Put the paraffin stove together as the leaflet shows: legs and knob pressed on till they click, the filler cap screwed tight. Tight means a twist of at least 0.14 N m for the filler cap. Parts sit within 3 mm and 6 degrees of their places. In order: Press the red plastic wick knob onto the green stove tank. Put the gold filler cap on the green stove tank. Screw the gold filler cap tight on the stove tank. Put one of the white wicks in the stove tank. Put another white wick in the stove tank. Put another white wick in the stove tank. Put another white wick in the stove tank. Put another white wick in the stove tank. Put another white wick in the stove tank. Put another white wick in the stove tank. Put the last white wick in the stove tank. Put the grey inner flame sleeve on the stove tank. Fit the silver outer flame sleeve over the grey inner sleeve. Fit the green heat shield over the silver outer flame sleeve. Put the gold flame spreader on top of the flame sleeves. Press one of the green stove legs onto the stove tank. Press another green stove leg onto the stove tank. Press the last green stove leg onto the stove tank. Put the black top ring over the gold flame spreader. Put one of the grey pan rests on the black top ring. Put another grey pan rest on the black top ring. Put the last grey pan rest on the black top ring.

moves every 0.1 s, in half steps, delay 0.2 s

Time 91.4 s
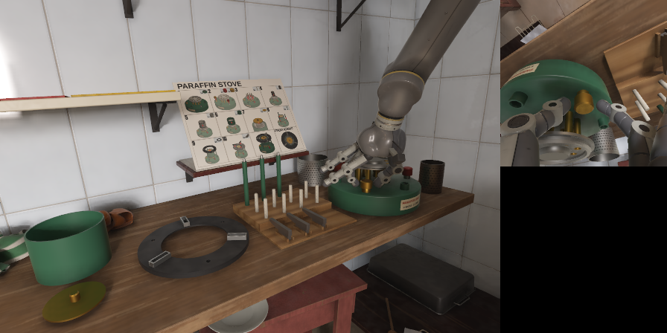C516 R583568431490592537401491495041t500467676i530625657m500531678r470622659e620426353

hold
R497500499500498500500
hold
Rt500503500m500497500r500502498
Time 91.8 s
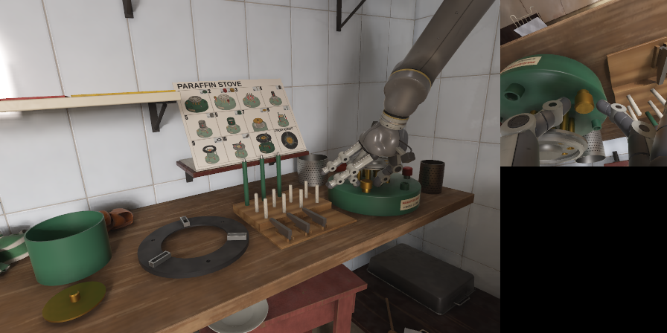C516 R583568431485592536402490486041t500467676i530625657m500531678r470622659e626427354

R503500501t500510500m500489500
Rt500503499i500499500m500494499
Rt500502500i500500499m500498500
Rt500501500i500501499m500497499
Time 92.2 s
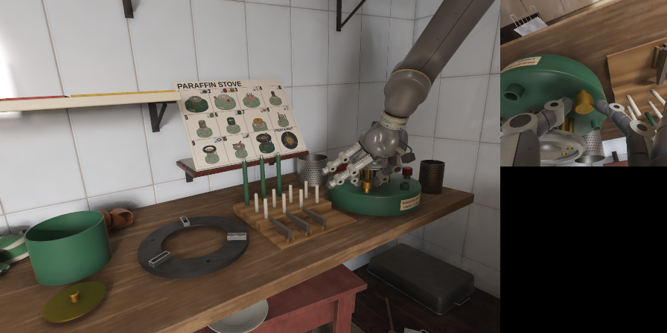C516 R583568431485592536402490486031t500472676i530624657m500526678r470622660e626427354

Rt500508499i500497503m500488497r500501499
Rt500513496i500495504m500480493r500497502
Rt500514495i500493506m500477492r500493505
R500500500500502500500t500514495i500492506r500492506
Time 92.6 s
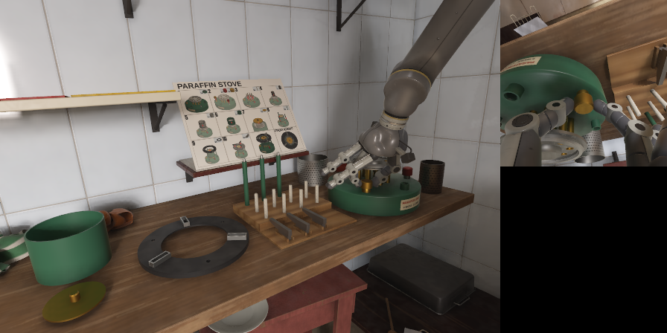C516 R583568431485592536402490486027t500474676i530622659m500524678r470619662e626427355

R499500498500512500500i500492506r500495503
R499500498500524500500i500492506r500499501
R499500498500532500500i500492505r500501500
R497500499500532500500i500492505
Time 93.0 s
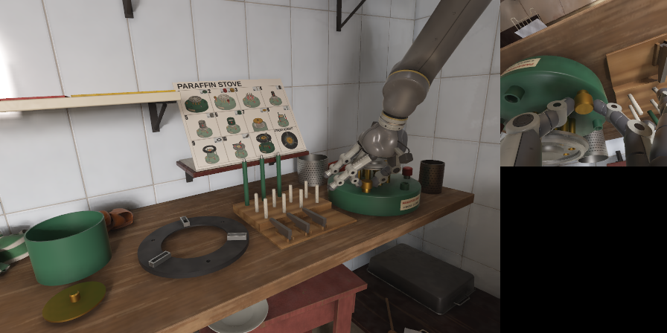C516 R583568431488592537401490492026t500474675i530614665m500524678r470607671e624427354

R497500499500532500500i500492505r500501499
R497500499500532500500i500492505m500478492r500498501
R497500499500532500500i500492504r500496502
R497500499499532498500i500493504r500495503
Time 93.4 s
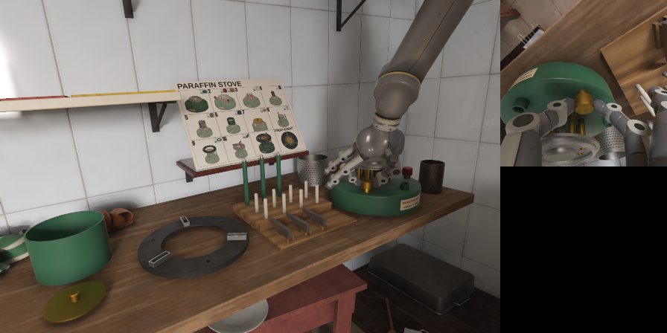C516 R583568431498592539403489520026t500474675i530603672m500524678r470608670e610425352

R497500499499532498500
R499500498502532499500i500496502r500496502
R499500498502530499500
R497500499500530500500
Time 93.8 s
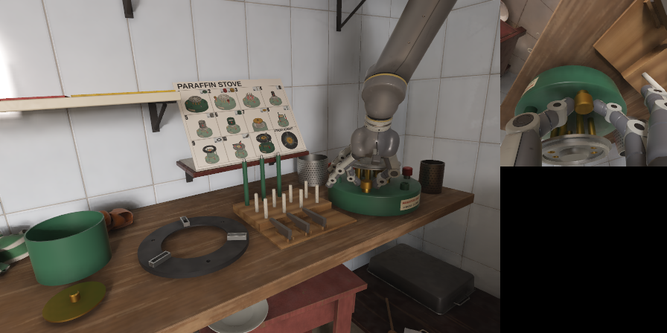C516 R583568431506592538409490540026t500474675i530597676m500524678r470603673e605426351

R497500499500532500500r500497501
R497500499500532500500
R499500498500532500500r500497501e488510509
R500500500500530500500r500496501
